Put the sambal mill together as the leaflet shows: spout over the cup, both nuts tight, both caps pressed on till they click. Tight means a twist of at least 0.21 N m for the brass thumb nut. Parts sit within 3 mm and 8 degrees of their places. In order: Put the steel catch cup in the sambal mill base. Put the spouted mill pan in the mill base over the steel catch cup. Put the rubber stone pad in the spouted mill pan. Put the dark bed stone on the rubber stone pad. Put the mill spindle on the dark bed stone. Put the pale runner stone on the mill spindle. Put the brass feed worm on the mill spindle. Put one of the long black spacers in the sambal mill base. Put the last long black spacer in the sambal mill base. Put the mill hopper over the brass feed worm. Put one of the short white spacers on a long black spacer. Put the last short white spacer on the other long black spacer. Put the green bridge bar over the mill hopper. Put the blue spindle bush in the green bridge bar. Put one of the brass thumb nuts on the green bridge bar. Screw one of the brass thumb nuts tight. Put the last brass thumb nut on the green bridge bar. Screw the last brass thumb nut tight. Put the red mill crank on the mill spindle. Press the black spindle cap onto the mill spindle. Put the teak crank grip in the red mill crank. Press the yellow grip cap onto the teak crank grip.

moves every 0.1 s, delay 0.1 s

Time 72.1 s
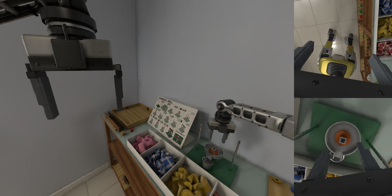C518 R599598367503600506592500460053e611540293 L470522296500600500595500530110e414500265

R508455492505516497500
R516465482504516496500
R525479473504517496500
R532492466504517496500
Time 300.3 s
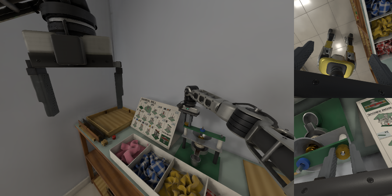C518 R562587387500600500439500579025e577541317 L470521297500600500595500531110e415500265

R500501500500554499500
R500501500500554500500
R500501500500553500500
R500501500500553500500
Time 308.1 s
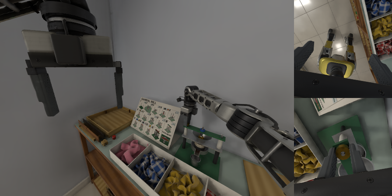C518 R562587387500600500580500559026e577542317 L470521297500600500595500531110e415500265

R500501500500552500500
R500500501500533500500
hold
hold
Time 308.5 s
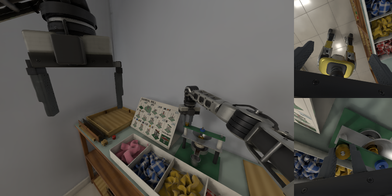C518 R562587387500600500600500497026e577542317 L470521297500600500595500530110e415500265

hold
R501500500500515500500
R501500500500527500500
R501500500500521500500
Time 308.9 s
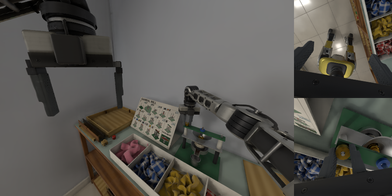C518 R562587387500600500599500488025e577542317 L470521297500600500595500531110e415500265

hold
R501500500500504500500
hold
hold
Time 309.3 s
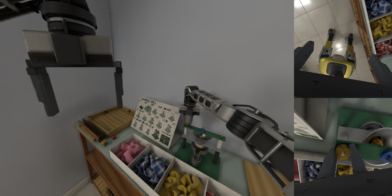C518 R562587387500600500596500471026e577542317 L470521297500600500595500531110e415500265

R501500500500502500514
R501500500500502500509
hold
hold
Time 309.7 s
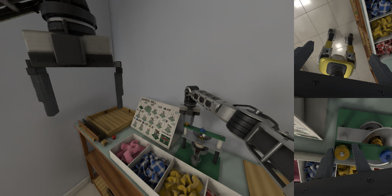C518 R563588387500600500595500470035e577542317 L470521297500600500595500530110e415500265

R498498500
R499488500
R502477499
R513474490500501500500
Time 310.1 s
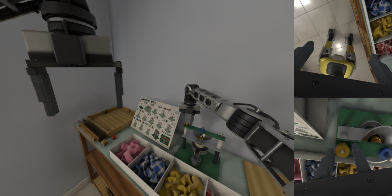C518 R563584387500600500595500469035e577541317 L470521297500600500595500531110e415500265

R525477479500501500511
R535484472500501500500
R539491468500501500500
R541496466500501500500
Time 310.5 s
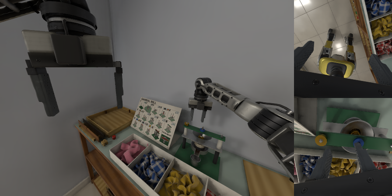C518 R575575378500600501595500468046e590539311 L470521297500600500595500530110e415500265

R541498465499501500500
R541500466499501500500
R540502466499501500500
R541503466499502500500
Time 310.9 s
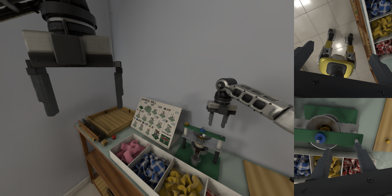C518 R593574362500600501594500466046e608541297 L470521297500600500595500530110e415500265

R541507467
R539515468500501501500
R536523469500501501500
R532531472500501500500
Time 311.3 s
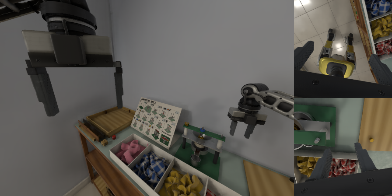C518 R611579348500600500593500464046e619541280 L470521297500600500595500531110e415500265

R529537476500501500500
R527540478500502500500
R526540479
R526540478500501500500
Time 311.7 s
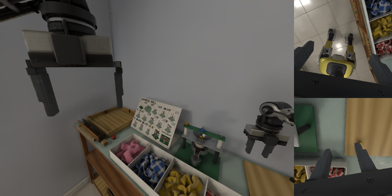C518 R624596337500600500593500462046e625539266 L470521297500600500595500531110e415500265

R527539478
R525536480500501500500
R522532482500502500500
R517525486
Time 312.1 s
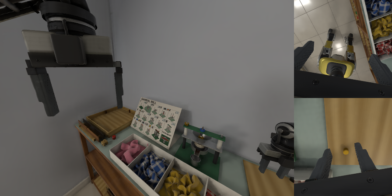C518 R635613328499600500592501461046e626537260 L470521297500600500595500530110e415500265

R512518490
R506510495
hold
hold
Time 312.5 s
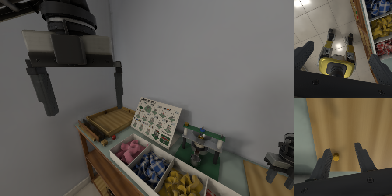C518 R640620325500600500592500460046e626536259 L470521297500600500595500531110e415500265

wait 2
B500500499
B501500490
B503500473
R501500499 B504500456
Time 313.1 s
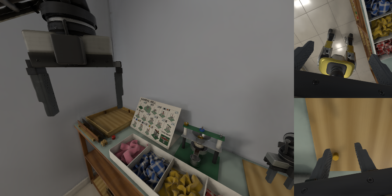C518 R640619325500600500592500460046e626536260 L470521297500600500595500530110e415500265

L502500501 B505500445
R501500499 B506500441
B506500445
R500500500 B505499456
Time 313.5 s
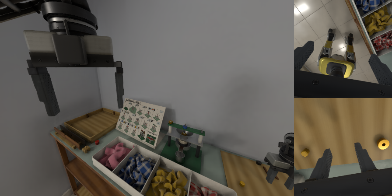C518 R640619324500600500592500460046e626536259 L471521297500600500595500530110e415500266

B503499473
L499500499
R498500501
hold
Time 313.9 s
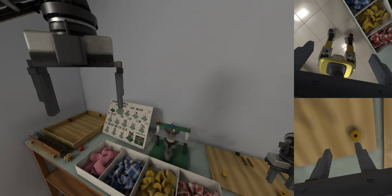C518 R640620324499600500592501460046e626536259 L470521297500600500595500530110e415500265

R500500501
hold
hold
hold
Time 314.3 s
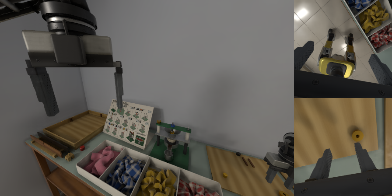C518 R640619325500600500592500460046e626536259 L470521297500600500595500530110e415500265

R510506497
R520514493
R521521493
R516524495
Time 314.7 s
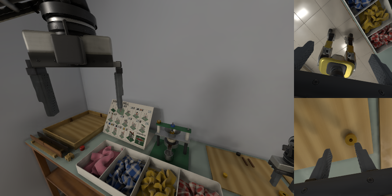C518 R645624323500600500592500460046e626537260 L470521297500600500595500530110e415500265

R509522498
R504518499
R501513500
R500508500
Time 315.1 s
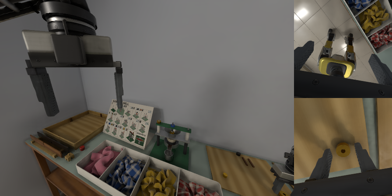C518 R648633322500600500592500460046e625539265 L470521297500600500595500530110e415500265

R500504500
hold
hold
R499500500500501500460
